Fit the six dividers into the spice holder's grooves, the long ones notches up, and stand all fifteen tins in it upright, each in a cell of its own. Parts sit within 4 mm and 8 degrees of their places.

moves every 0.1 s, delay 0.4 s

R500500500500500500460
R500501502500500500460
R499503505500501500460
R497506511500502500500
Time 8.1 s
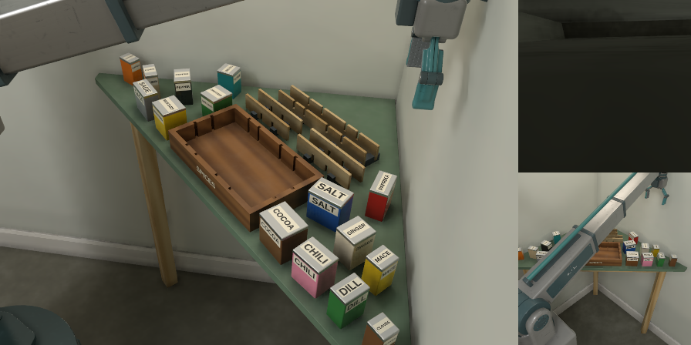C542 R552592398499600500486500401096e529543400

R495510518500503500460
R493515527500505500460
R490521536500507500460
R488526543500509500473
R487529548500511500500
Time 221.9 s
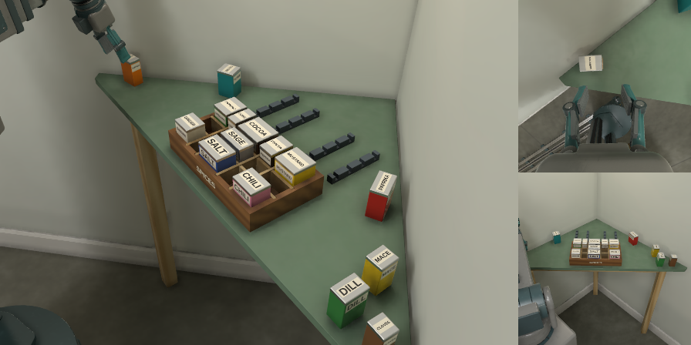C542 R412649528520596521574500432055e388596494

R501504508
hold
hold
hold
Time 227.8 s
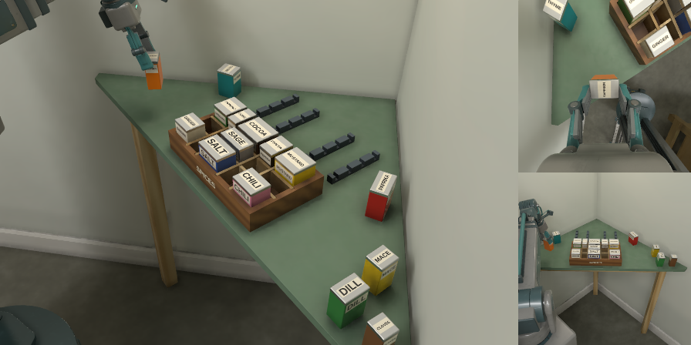C542 R439636497528596500502500400044e405586479

R525499465499525500500
R526500466499525500500
R527501466500525500500
R528501467500525500500
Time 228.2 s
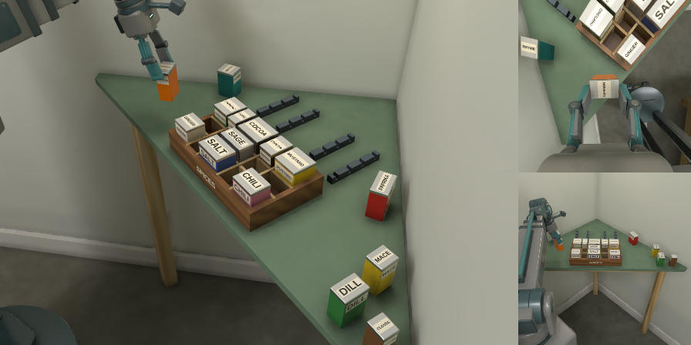C542 R448636486527596493474500404044e413586474

R527500466500525499500
R525500467499524499500
R521501471499522500500
R517503476500518500500
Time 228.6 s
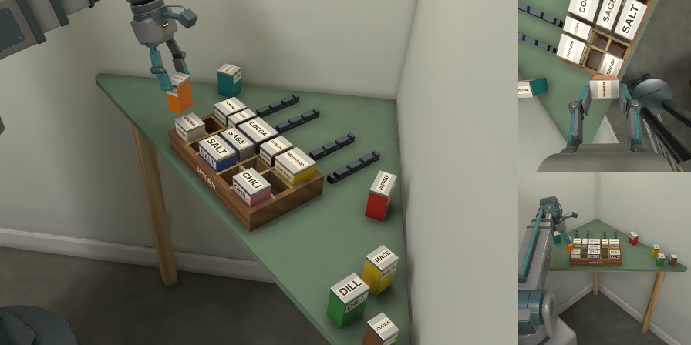C542 R456636475524596485448500415044e422586470

R512509483500513500500
R507514489
R503519495
R500521499
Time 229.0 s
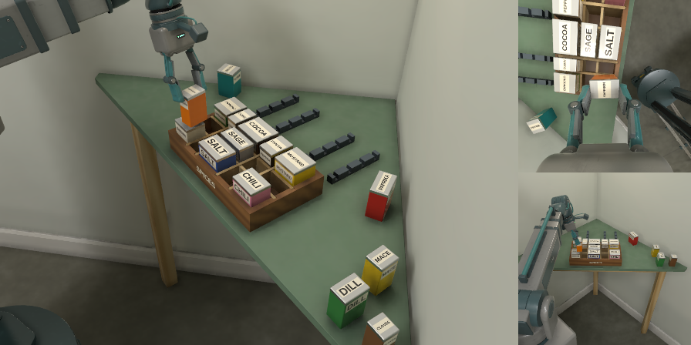C542 R465637465519596479427500432044e432586464

R499519501
R499514501
R500509501
R500504500
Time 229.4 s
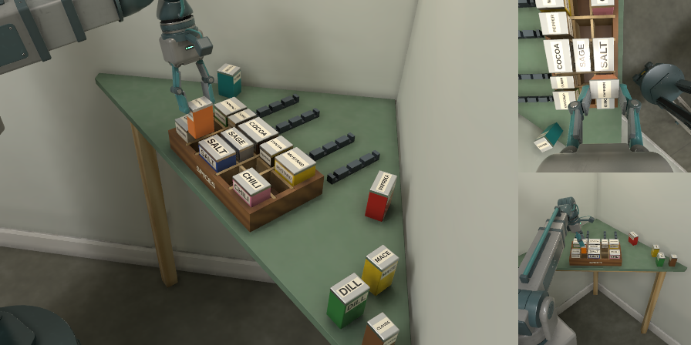C542 R468640460517596477419500441044e436589462

hold
hold
hold
hold
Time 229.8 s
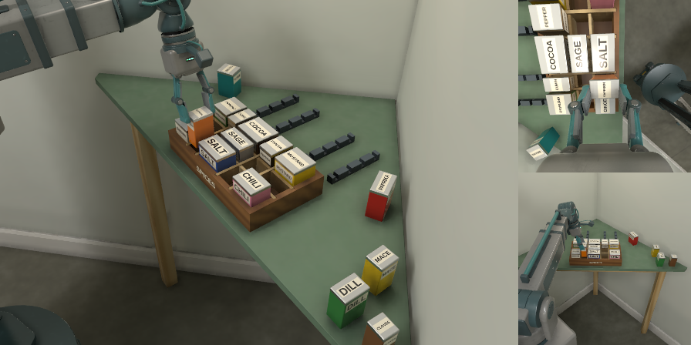C542 R468646460517596477419500441044e436594462

hold
R500502500
R500503499
R501505499
R501505500
R500505500
R499504500
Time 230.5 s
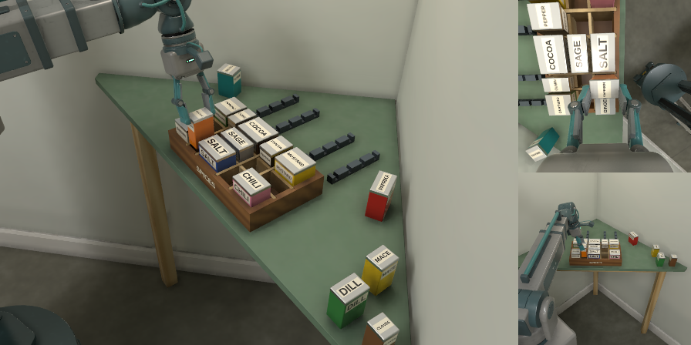C542 R468646460517596477419500441044e436594462

R499503500
R500503500
hold
hold
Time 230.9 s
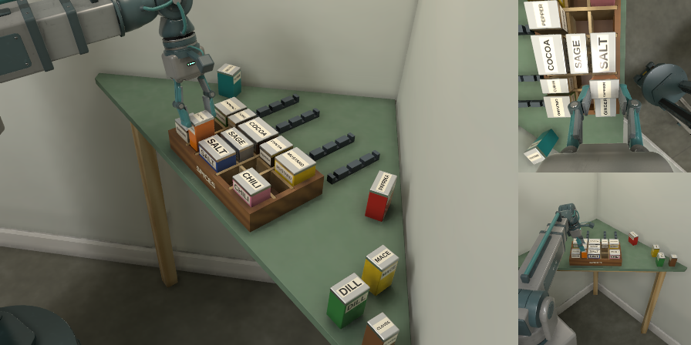C542 R468648460517596477419500441044e436595462

hold
hold
hold
hold
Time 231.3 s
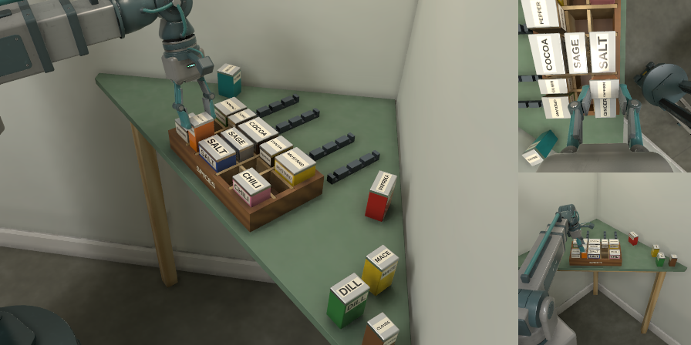C542 R468649460517596477419500441044e436596462

hold
R500503500
R500507501
R500513501
R500517501
R500518501
R500517500
R500514500
R500510500
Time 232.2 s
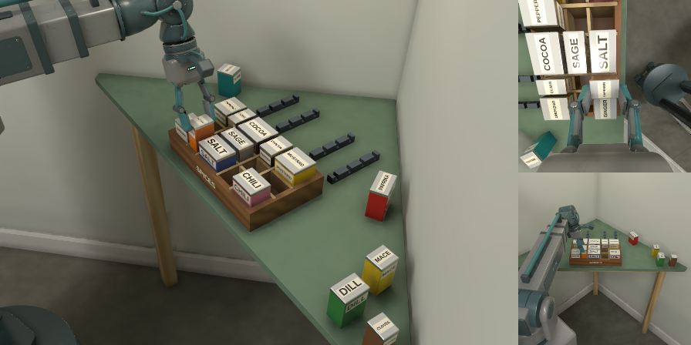C542 R468651460517596477419500441044e436598462

R500506500
hold
hold
hold
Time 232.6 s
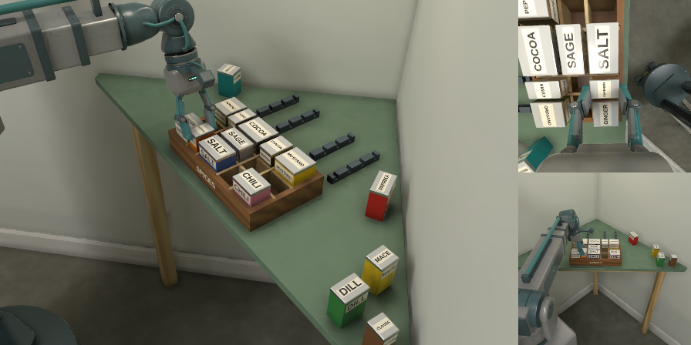C542 R468656460517596477419500441044e436602462

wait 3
R500501500500501500515
R500501500500501500513
hold
R500501500500500500500
hold
hold
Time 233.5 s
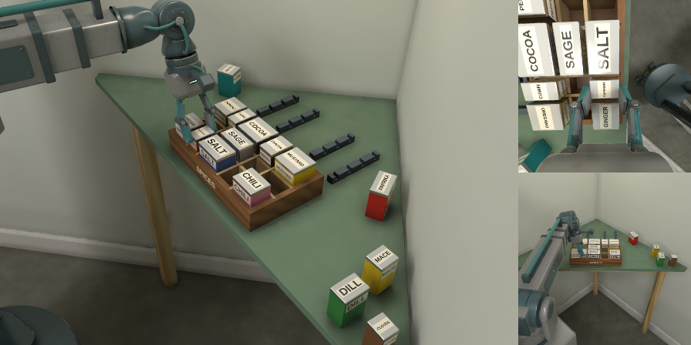C542 R468658460517596477419500441044e436603462

hold
hold
R500497500
R501492500
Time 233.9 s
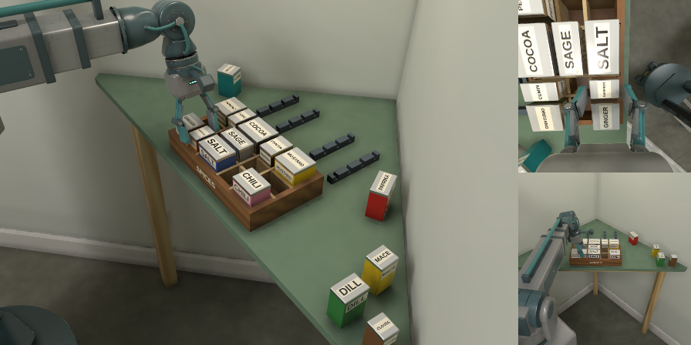C542 R468658460517596477419500441057e436604462

R500483501
R500475502500499500500
R500476506500494500500
R502481510500489501500
R503489515500483501500
R504493518500479502500
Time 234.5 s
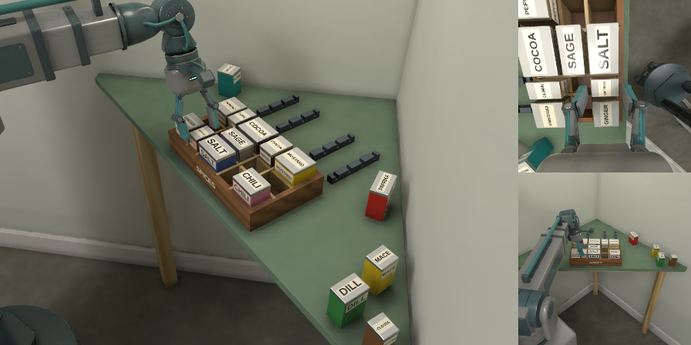C542 R468655460517596477419500441057e436602462

R504497520500476502500
R504499521500475502500
R505500522500475502500
R504500522500475501500
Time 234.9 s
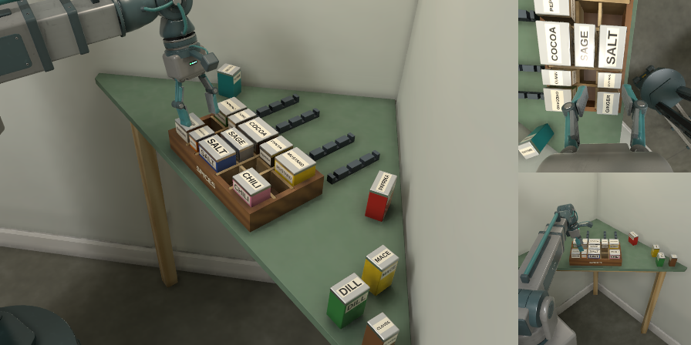C542 R468649464519596479427499431057e436596463

R504500522500475502500
R504501521500475502500
R504501521500476502500
R504501521500476502500
